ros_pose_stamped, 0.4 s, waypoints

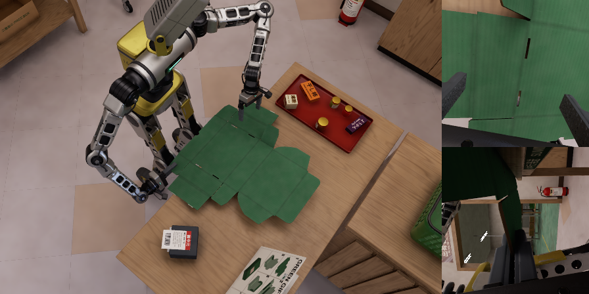R 249 -211 780, 16 99 4, 22 1 -98, 2. L 400 165 920, 23 -25 -94, -17 -96 22, 110. Base. Camera 787 -715 2448, -23 38 -90, 81 59 5
right_pose: {position: {x: 0.2494, y: -0.2108, z: 0.7798}, orientation: {x: -0.692, y: -0.017, z: -0.135, w: 0.709}}
right_gripper: {position: 0.0021}
left_pose: {position: {x: 0.3997, y: 0.1655, z: 0.9204}, orientation: {x: 0.982, y: -0.069, z: 0.127, w: 0.119}}
left_gripper: {position: 0.1100}
base: {forward: 0.0000, left: 0.0000, turn_left: 0.000}

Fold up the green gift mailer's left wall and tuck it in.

right_pose: {position: {x: 0.2492, y: -0.2104, z: 0.7779}, orientation: {x: -0.697, y: -0.017, z: -0.131, w: 0.705}}
right_gripper: {position: 0.0002}
left_pose: {position: {x: 0.3223, y: 0.2002, z: 0.8996}, orientation: {x: 0.938, y: -0.094, z: 0.042, w: 0.331}}
base: {forward: -0.0001, left: 0.0000, turn_left: 0.000}
